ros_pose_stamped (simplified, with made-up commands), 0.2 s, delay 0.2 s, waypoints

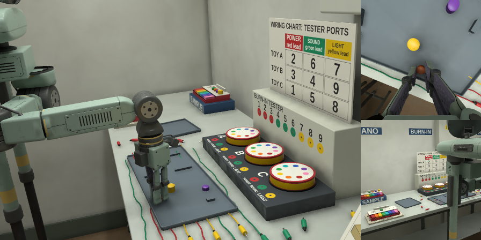R 530 -374 26, 0 0 -100, 47 -88 0, 18. Base. Camera 420 -1267 522, 20 93 -31, 97 -24 -9
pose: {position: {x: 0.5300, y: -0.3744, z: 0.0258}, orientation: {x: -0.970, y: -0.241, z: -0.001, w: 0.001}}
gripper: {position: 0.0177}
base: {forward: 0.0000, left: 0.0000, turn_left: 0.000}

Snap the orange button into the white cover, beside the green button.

pose: {position: {x: 0.5301, y: -0.3743, z: 0.0525}, orientation: {x: -0.970, y: -0.243, z: -0.001, w: 0.001}}
gripper: {position: 0.0101}
base: {forward: 0.0005, left: 0.0002, turn_left: 0.001}
